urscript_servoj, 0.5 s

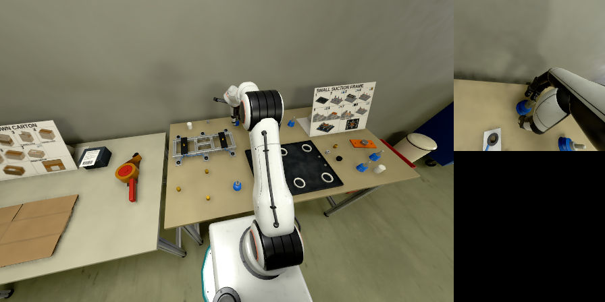R joints 2 44 77 -46 37 49, 828 -80 43, -1 0 -100, 83 -56 -1, 55, tips 22 28 176, 34 105 178, 9 105 178, -14 57 94, -30 56 85. Torso joints 514. Base. Camera 18 142 725, 62 -12 -78, -19 -98 0
servoj([0.0386, 0.7646, 1.3449, -0.7986, 0.6462, 0.8481])
rq_move(152)
set_thumb([0.022, 0.028, 0.176])
set_index([0.034, 0.105, 0.178])
set_middle([0.009, 0.105, 0.178])
set_ring([-0.014, 0.057, 0.094])
set_little([-0.030, 0.056, 0.085])
set_torso([0.514])
set_base([0.000, 0.000, 0.0000])

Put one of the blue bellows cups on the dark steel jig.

servoj([0.0375, 0.7728, 1.3519, -0.8159, 0.6292, 0.8786])
rq_move(181)
set_thumb([0.022, 0.036, 0.177])
set_index([0.034, 0.095, 0.178])
set_middle([0.009, 0.095, 0.178])
set_base([0.000, 0.000, -0.0001])
